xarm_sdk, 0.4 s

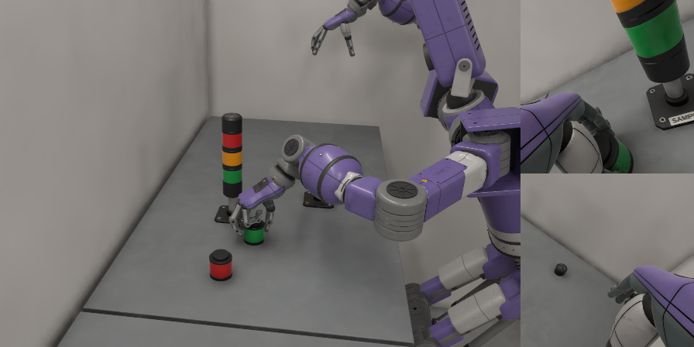R 439 -385 321, 0 0 -100, 100 0 0, 96, tips 15 -12 123, 21 106 124, 4 106 125, -13 107 122. L 595 247 32, 1 0 -100, -94 -35 -1, 43, tips 15 -18 124, 24 -74 125, 6 -76 125, -10 -41 63. Base. Camera 426 1366 718, 12 -89 -43, -99 -14 1
right.set_servo_cartesian([438.6, -384.6, 321.3, 180.0, 0.0, 90.0])
right.set_gripper_position(850)
right.move_thumb(15.0, -12.0, 123.1)
right.move_index(21.1, 105.6, 124.2)
right.move_middle(4.0, 106.2, 125.3)
right.move_ring(-12.5, 106.7, 121.6)
left.set_servo_cartesian([594.7, 246.6, 32.4, -179.7, -0.1, -69.3])
left.set_gripper_position(376)
left.move_thumb(15.2, -17.6, 124.2)
left.move_index(23.9, -73.7, 125.4)
left.move_middle(6.4, -76.5, 125.3)
left.move_ring(-10.0, -40.7, 63.4)
base.move(0.0, 0.0, 0.0)

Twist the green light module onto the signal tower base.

left.set_servo_cartesian([593.5, 245.1, 58.4, -179.9, 0.0, -68.2])
left.set_gripper_position(228)
left.move_thumb(19.0, -57.9, 110.6)
left.move_index(21.8, -53.4, 119.8)
left.move_middle(5.6, -55.3, 118.2)
left.move_ring(-10.0, -41.2, 59.0)
